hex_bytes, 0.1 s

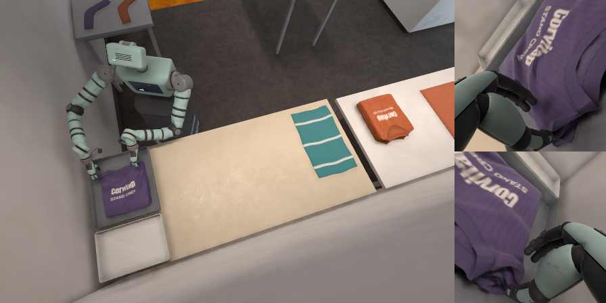R -778 1358 338, 1 100 -4, 14 -4 -99, 42, tips 13 12 104, 18 67 105, 3 67 105. L -549 1363 420, 1 100 -4, -13 4 99, 37, tips 13 -15 105, 18 -64 105, 4 -65 105. Base. Camera 1430, 2 94 34, 100 -3 0

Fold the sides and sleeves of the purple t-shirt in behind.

7F88128308008008007C48008008008008008008008008008077FC84180080080086E800800800800800800800800800800800800
